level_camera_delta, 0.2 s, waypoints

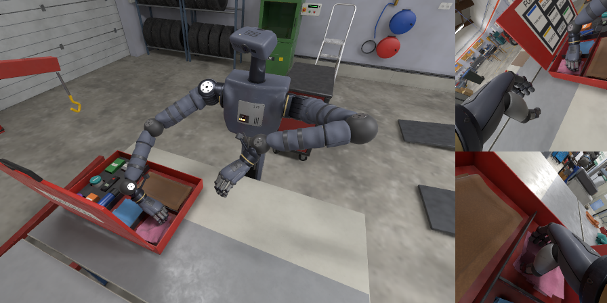R -338 960 577, -1 100 -4, 95 -1 -31, 56, tips 15 11 125, 21 82 126, 4 82 125, -12 83 121, -28 85 109. L -3 664 522, -15 98 -10, 83 18 52, 39, tips 15 -20 124, 21 -74 125, 4 -74 126, -13 -74 122, -27 -77 109. Base. Camera 982, 1 67 74, 100 -1 0

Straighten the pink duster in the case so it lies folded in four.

R500504500500500500499t500499500i501500500m500500500r500501500 L500500500500500500501t500500500i500500500r500500500l500500500 B500500500
